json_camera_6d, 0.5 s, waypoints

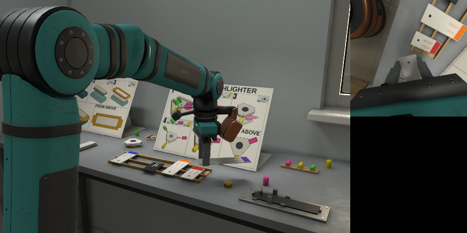R 87 127 1004, 0 97 25, -14 -25 96, 43. Camera 455, 0 -97 -24
{"arm": {"position": [0.087, 0.127, 1.004], "rotation": [-0.991, 0.030, -0.134, -0.137, -0.247, 0.959], "gripper": 0.043}}

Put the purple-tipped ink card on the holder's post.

{"arm": {"position": [0.247, 0.156, 0.911], "rotation": [-0.873, -0.115, 0.474, 0.488, -0.215, 0.846], "gripper": 0.036}}
